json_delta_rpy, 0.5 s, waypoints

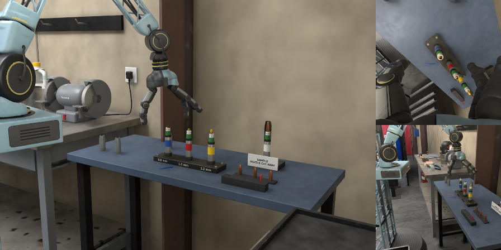R 618 -51 177, 10 -3 -99, 89 -45 10, 140, tips 0 -83 176, 30 125 157, 0 80 179, -30 124 157. Camera -339 -1160 449, 68 70 -20, 72 -69 0

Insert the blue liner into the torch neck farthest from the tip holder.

{"arm": {"position": {"x": -23.8, "y": -7.8, "z": -26.0}, "rotation": {"roll": 3.3, "pitch": -5.1, "yaw": -20.2}, "grip": 0.71, "thumb": {"thumb_x": 0.0, "thumb_y": 14.0, "thumb_z": -0.2}, "index": {"index_x": 0.0, "index_y": -0.2, "index_z": 0.5}, "middle": {"middle_x": 0.0, "middle_y": -20.4, "middle_z": -0.6}, "ring": {"ring_x": 0.0, "ring_y": 0.3, "ring_z": -0.3}}}
